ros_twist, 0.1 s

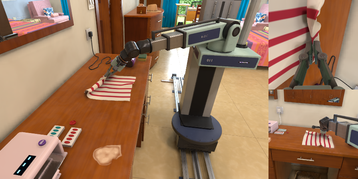R 335 -692 53, 0 -67 -74, 0 -74 67, 3. Base. Camera 1211 -388 505, -85 -13 -52, -16 99 1

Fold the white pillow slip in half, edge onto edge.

twist: {linear: {x: -0.005, y: 0.111, z: -0.005}, angular: {x: -0.30, y: -0.03, z: 0.05}}
gripper: {position: 0.005}
cmd_vel: {linear: {x: 0.000, y: 0.000}, angular: {z: 0.00}}
